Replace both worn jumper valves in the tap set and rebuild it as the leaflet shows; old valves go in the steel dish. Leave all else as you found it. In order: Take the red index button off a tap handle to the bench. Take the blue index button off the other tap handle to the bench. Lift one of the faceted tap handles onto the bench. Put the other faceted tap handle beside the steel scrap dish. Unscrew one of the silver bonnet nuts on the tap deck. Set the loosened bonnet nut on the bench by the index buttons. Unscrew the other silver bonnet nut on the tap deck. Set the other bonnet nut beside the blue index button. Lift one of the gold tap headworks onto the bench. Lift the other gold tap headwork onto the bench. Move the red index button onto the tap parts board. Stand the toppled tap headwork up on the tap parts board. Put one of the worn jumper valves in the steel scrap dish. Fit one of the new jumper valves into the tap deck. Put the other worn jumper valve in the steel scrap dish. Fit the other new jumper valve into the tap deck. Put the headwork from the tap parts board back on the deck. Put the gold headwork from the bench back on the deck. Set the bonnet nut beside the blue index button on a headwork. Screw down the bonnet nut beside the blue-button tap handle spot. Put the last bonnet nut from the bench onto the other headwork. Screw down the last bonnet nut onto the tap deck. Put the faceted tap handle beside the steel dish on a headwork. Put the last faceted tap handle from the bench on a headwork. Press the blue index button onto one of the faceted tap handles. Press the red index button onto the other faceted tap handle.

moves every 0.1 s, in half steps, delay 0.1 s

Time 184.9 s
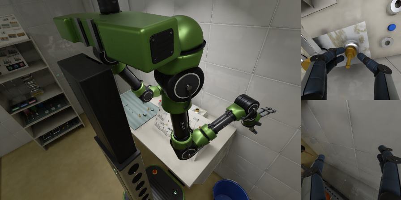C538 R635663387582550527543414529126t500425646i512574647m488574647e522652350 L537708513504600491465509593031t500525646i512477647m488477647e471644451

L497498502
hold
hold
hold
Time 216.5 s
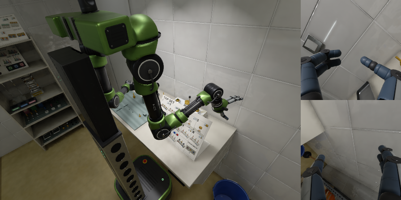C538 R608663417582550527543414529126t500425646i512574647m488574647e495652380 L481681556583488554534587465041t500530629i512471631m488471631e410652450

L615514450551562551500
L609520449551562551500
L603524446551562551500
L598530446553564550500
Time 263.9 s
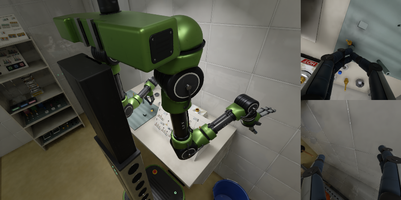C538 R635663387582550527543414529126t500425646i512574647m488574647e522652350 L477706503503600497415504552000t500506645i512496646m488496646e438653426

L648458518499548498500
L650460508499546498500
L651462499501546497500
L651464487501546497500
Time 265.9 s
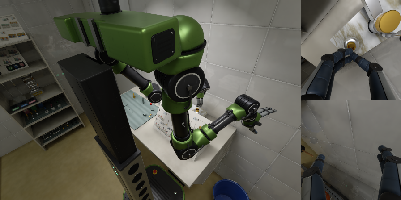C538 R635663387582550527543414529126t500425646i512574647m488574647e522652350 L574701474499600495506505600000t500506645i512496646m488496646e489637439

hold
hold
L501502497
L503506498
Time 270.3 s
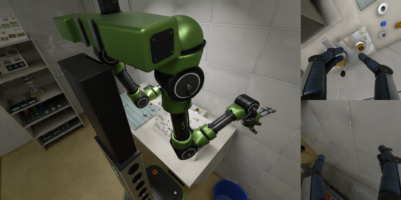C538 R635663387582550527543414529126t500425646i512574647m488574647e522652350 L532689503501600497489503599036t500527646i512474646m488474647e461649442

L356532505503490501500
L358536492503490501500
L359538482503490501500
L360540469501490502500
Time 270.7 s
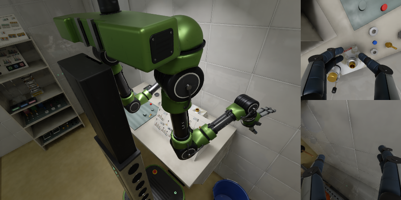C538 R635663387582550527543414529126t500425646i512574647m488574647e522652350 L510694505501600498484502599036t500527646i512474646m488474647e447652434

L364544460502490503500
L368548451501488502500
L371552444503488501500
L377556438503488501500
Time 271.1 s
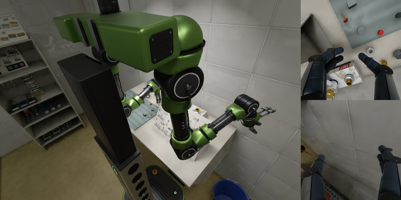C538 R635663387582550527543414529126t500425646i512574647m488574647e522652350 L489700500501600499478501598036t500527646i512474646m488474647e433652421

L385560436503488501500
L405566443501488502500
L426568454501490502500
L454552469
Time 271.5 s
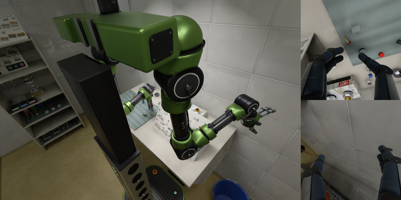C538 R635663387582550527543414529126t500425646i512574647m488574647e522652350 L471710491501600500472500596036t500527646i512474646m488474647e422649407

hold
hold
hold
hold
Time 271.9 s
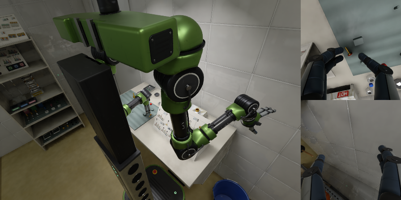C538 R635663387582550527543414529126t500425646i512574647m488574647e522652350 L466716487500600500469500595036t500527646i512474646m488474647e420647402

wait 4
L502500499
hold
hold
hold
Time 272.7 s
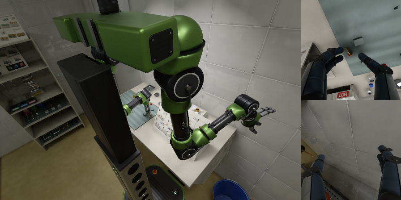C538 R635663387582550527543414529126t500425646i512574647m488574647e522652350 L466716487500600500469500595036t500527646i512474646m488474647e419647402

Lm500499500
Lt500507502i500493502m500493502
Lt500523504i500480504m500479504
Lt500535503i500462503m500462502
Lt500540498i500460499m500460498
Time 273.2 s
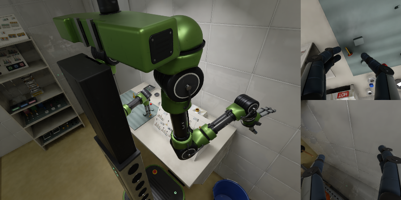C538 R635663387582550527543414529126t500425646i512574647m488574647e522652350 L466716487500600500469500595060t500540649i512463650m488463650e419647402

Li500473497m500473496
Lt500516496i500484496m500484496
Lm500493498
hold
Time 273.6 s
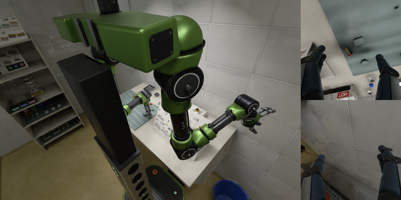C538 R635663387582550527543414529126t500425646i512574647m488574647e522652350 L466716487500600500469500595126t500573646i512429648m488428647e419647402

Lt500496500i500503500m500504500
Lt500488500i500512500m500512500
hold
Lt500490499i500510499m500510499
Lt500490499i500509499m500510499
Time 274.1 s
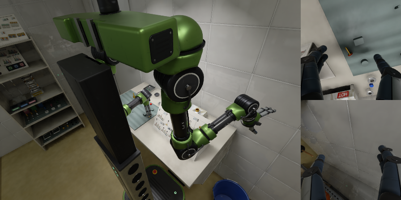C538 R635663387582550527543414529126t500425646i512574647m488574647e522652350 L466716487500600500469500595111t500565646i512436648m488437647e419647402

Lt500489500i500510500m500511500
Lt500488500i500511500m500512500
Lt500488498i500512500m500513498
Lt500488494i500511496m500512494
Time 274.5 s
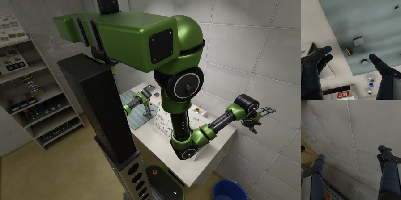C538 R635663387582550527543414529126t500425646i512574647m488574647e522652350 L466716487500600500469500595088t500553646i512447647m488448647e419647402

Lt500487489i500511492m500513489
Lt500487486i500513485m500513486
Lt500488489i500512487m500511489
Lt500489494i500511491m500510494
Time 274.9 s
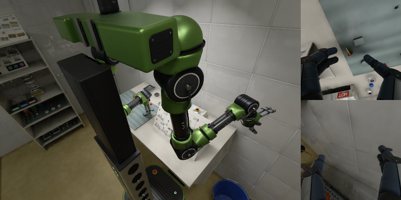C538 R635663387582550527543414529126t500425646i512574647m488574647e522652350 L466716487500600500469500595055t500537636i512463639m488466637e419647402

Lt500490498i500510497m500509498
Lt500488499i500511499m500512499
Lt500498499i500501500m500501500
Lt500497498i500502499m500502499
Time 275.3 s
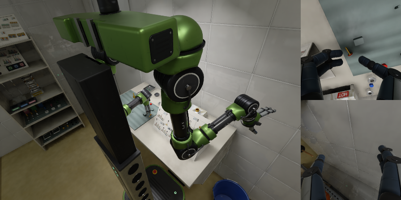C538 R635663387582550527543414529126t500425646i512574647m488574647e522652350 L466716487500600500469500595030t500524630i512476631m488477631e419647402

Lt500496500i500505500m500504500
Lt500496500i500505500m500505500
Lt500497501i500505500
Li500501500m500501500
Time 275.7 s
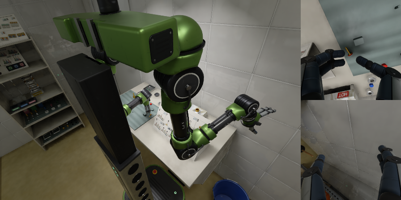C538 R635663387582550527543414529126t500425646i512574647m488574647e522652350 L466716487500600500469500595021t500519629i512480631m488481630e419647402

Lt500498499i500502499m500501499
L498504497500498500500t500499500i500501500m500501500
L504522491500494500500t500498499i500502500m500502500
L508546486500492500500i500501500
L511566484499490498500t500500501m500500501
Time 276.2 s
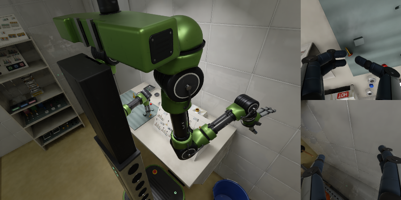C538 R635663387582550527543414529126t500425646i512574647m488574647e522652350 L466717486500600500468500595017t500517629i512483630m488483630e419647403

L510574485t500501501
L507570489500494500500m500499500
L503560493
L501544497502498499500
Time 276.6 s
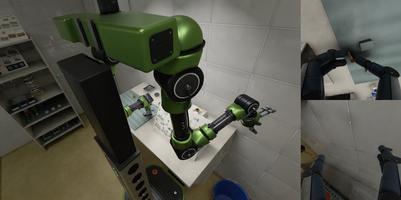C538 R635663387582550527543414529126t500425646i512574647m488574647e522652350 L468728484500600500464500593017t500517629i512483630m488484631e420648406

L499532498
hold
hold
hold
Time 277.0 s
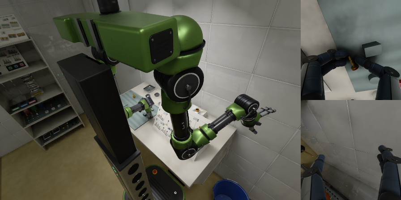C538 R635663387582550527543414529126t500425646i512574647m488574647e522652350 L468734484500600500463500593017t500517630i512483630m488483630e420648407

hold
Lt500496500i500504500m500504500
Lt500495500m500505500
Li500505500
Lt500495500i500505500m500505500
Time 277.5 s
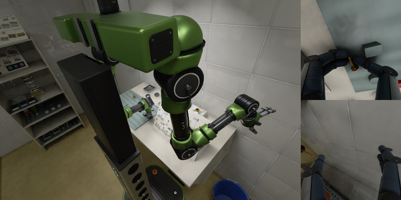C538 R635663387582550527543414529126t500425646i512574647m488574647e522652350 L468734484500600500463500593010t500514629i512486630m488487630e421648407

Lt500496500i500505500m500505500
Lt500496500i500505500m500505500
Lt500496500i500505500m500505500
Lt500496500i500505500m500505500
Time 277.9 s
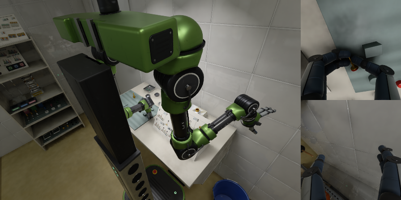C538 R635663387582550527543414529126t500425646i512574647m488574647e522652350 L468734484500600500463500593000t500509629i512492630m488492631e421648407

Lt500499500i500500499m500501500
Lt500499498i500500499m500501498
Lt500499498m500502498
Lt500497498i500502499m500503498
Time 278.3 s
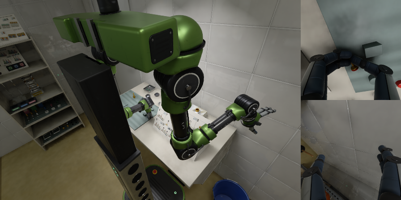C538 R635663387582550527543414529126t500425646i512574647m488574647e522652350 L468734484500600500463500593000t500507628i512494630m488493630e420648407

Lt500498500i500502500
hold
hold
L499492498
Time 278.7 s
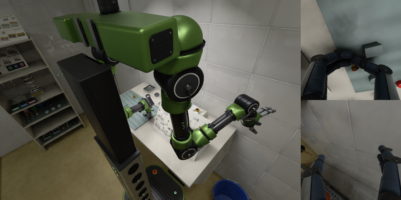C538 R635663387582550527543414529126t500425646i512574647m488574647e522652350 L468734484500600500463500593000t500506628i512495630m488493630e421648407

L499484498m500503499
L499476498
L497472499t500498499
L497472499
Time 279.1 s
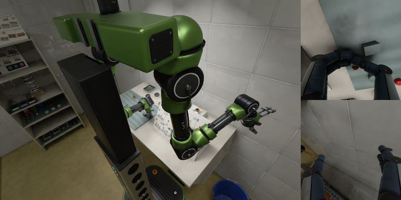C538 R635663387582550527543414529126t500425646i512574647m488574647e522652350 L468732484500600500463500593000t500506628i512495630m488494631e420648407

L497470499m500503498
L499470498
L499470498
L500472500
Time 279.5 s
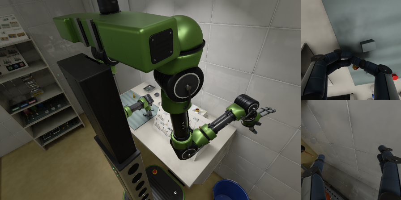C538 R635663387582550527543414529126t500425646i512574647m488574647e522652350 L468728484500600500463500593000t500506628i512495630m488494631e419648406

L498472501
L497480499
hold
hold
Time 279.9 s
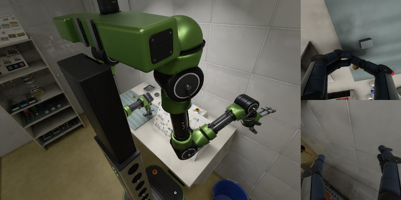C538 R635663387582550527543414529126t500425646i512574647m488574647e522652350 L468724484500600500463500593000t500506628i512495630m488494631e419647405

hold
hold
L501492502494492494500
L500486504488480488500
L502478508482466481500
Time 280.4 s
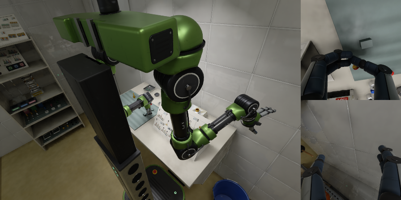C538 R635663387582550527543414529126t500425646i512574647m488574647e522652350 L468723484502600499462501592000t500506628i512495630m488494631e419647405

L502472508476456475500
L503470510471450471500
L503470510468446470500
L502472511467446468500
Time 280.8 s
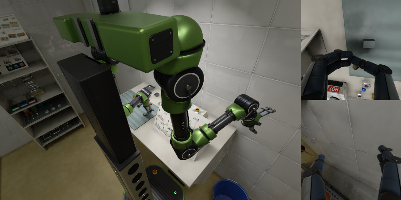C538 R635663387582550527543414529126t500425646i512574647m488574647e522652350 L469719485516598488443519580000t500506628i512495630m488494631e424649405

L502474511467446468500
L501476509467444468500t500499500m500504497
L502478508467444468500
L502482508467444468500
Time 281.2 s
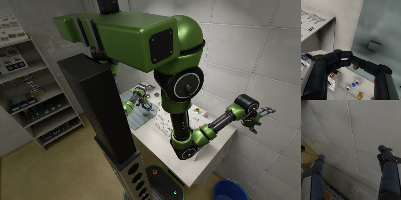C538 R635663387582550527543414529126t500425646i512574647m488574647e522652350 L470715486537591480428542555000t500506628i512495630m488494631e431650407

L502484508467446468500
L502486508468446470500
L502488508468446470500
L502490508470444469500
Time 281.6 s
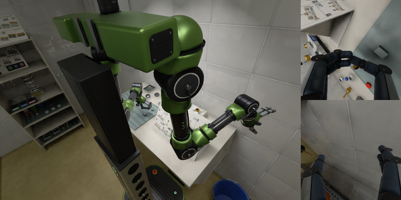C538 R635663387582550527543414529126t500425646i512574647m488574647e522652350 L471713488558579479425562524000t500506628i512495630m488494631e435651410

L503494505469444467500
L503496505467444468500
L503498505467446468500
L504500507467446468500
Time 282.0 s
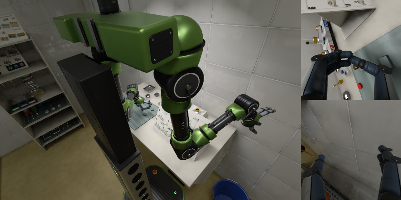C538 R635663387582550527543414529126t500425646i512574647m488574647e522652350 L473711489575564487434575491000t500506628i512495630m488494631e438651412

L503504505469444467500
L505506504469444467500
L504508502469444467500
L505510504467444468500
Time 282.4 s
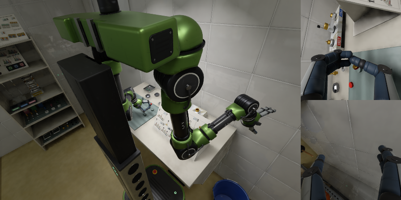C538 R635663387582550527543414529126t500425646i512574647m488574647e522652350 L474712490587549502455580461000t500506628i512495630m488494631e440651412

L505510504467444468500
L507514503467444468500
L507516503470444469500
L508518502470444469500
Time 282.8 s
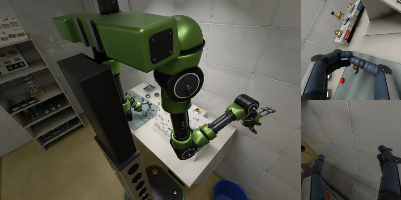C538 R635663387582550527543414529126t500425646i512574647m488574647e522652350 L475713492591536521484576437000t500506628i512495630m488494631e442651411

L507520503470444469500
L507522503469444467500
L508524502469444467500
L508526502469444467500
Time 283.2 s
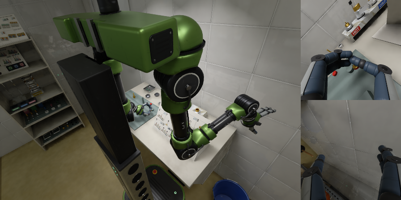C538 R635663387582550527543414529126t500425646i512574647m488574647e522652350 L476716493586526543517565426000t500506628i512495630m488494631e444650408

L508526502470446469500
L505526501472452473500
L504522500477460477500
L502514499484474484500
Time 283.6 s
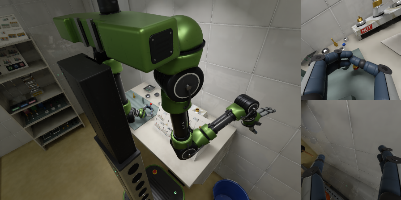C538 R635663387582550527543414529126t500425646i512574647m488574647e522652350 L478720494575522562547548426000t500506628i512495630m488494631e445650405

L500508500
hold
hold
hold
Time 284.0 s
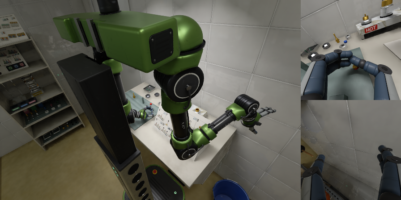C538 R635663387582550527543414529126t500425646i512574647m488574647e522652350 L478722494571521567556541428000t500506628i512495630m488494631e445649404

L499512498
L499522498
L499526498
L498522501
L497518499
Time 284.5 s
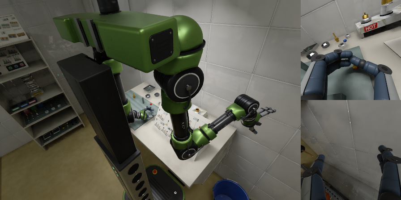C538 R635663387582550527543414529126t500425646i512574647m488574647e522652350 L478724494571521567556541428000t500506628i512495630m488494631e445650405

L497514499
L497510499
hold
L499502498t500500501m500505497
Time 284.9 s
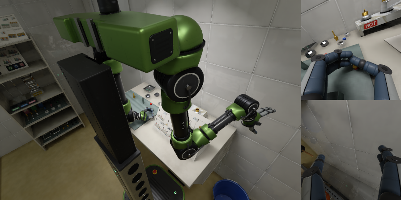C538 R635663387582550527543414529126t500425646i512574647m488574647e522652350 L478727494571521567556541428000t500506628i512495630m488494631e444650407

Lt500498499i500501499m500503498
hold
hold
Lt500500499i500499500m500502499
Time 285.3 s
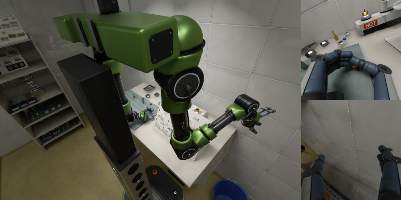C538 R635663387582550527543414529126t500425646i512574647m488574647e522652350 L478727494571521567556541428000t500505628i512495629m488494631e444650407

Lt500506501i500494501m500496500
Lt500512501i500489501m500490500
Lt500513502i500488501m500489500
Lt500510501m500491500
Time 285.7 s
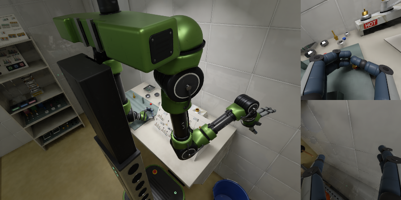C538 R635663387582550527543414529126t500425646i512574647m488574647e522652350 L478727494571522567556541428002t500510629i512491630m488491631e444650407

hold
hold
Li500499500
L499496498
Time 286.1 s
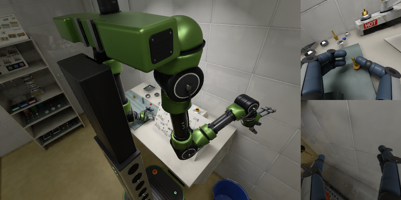C538 R635663387582550527543414529126t500425646i512574647m488574647e522652350 L478727494571521567556541428020t500520630i512482631m488482631e444650407

L501490495
L503482493
L502476492
L500462493
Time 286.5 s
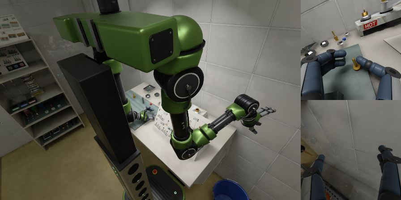C538 R635663387582550527543414529126t500425646i512574647m488574647e522652350 L478726494571522567556541428021t500520630i512482631m488482631e444650406

L496446493
L492438495510510508500
L492442498524526521500
L493448500541544534500
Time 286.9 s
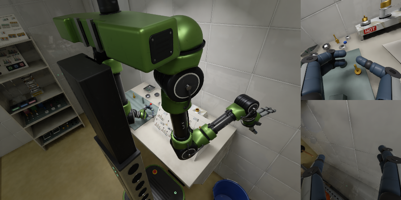C538 R635663387582550527543414529126t500425646i512574647m488574647e522652350 L478719493571522567555542428021t500520630i512482631m488482631e446648401

L494454501554562544500
L493456504562574549500
L493460504566580552500
L494464506566584552500
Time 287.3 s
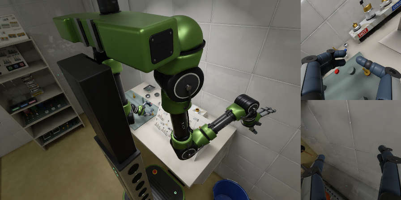C538 R635663387582550527543414529126t500425646i512574647m488574647e522652350 L478712493583523550523568431021t500520630i512482631m488482631e445649402

L496470505565586550500
L496474505564588548500
L496478505563590546500
L498482504562592545500
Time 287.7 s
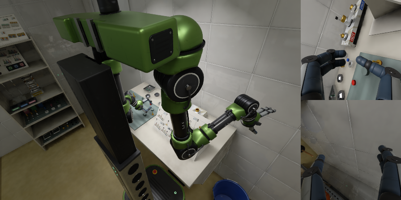C538 R635663387582550527543414529126t500425646i512574647m488574647e522652350 L477707493592535520475588460021t500520630i512482631m488482631e442650406

L498486504562592545500
L499492503559594544500
L499498503559594544500
L501504502557594545500
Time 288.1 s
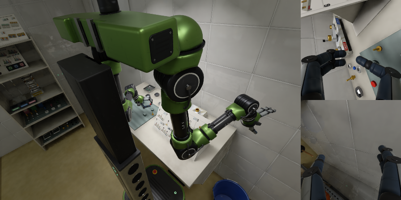C538 R635663387582550527543414529126t500425646i512574647m488574647e522652350 L477705493583555490446584509021t500520630i512482631m488482631e439651411

L503508501557594545500
L503512501557594548500
L503518498555594549500
L503524498556594551500
